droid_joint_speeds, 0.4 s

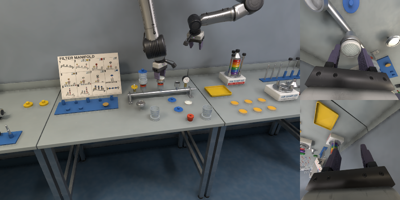R joints -57 23 -38 135 -42 -92 123, -10 -209 344, 9 -41 -91, 98 21 0, 53. L joints -22 6 -48 94 -13 -75 56, 107 12 164, 0 0 -100, -10 100 0, 49. Torso joints 748. Base. Camera -734 921 732, 61 -59 -52, -70 -71 -1

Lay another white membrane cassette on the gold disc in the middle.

[0.00, 0.00, 0.00, 0.00, 0.00, 0.00, 0.00, 0.43, 0.01, 0.00, 0.00, -0.02, 0.01, 0.02, 0.00, 0.53, 0.000, 0.000, 0.000, 0.000]
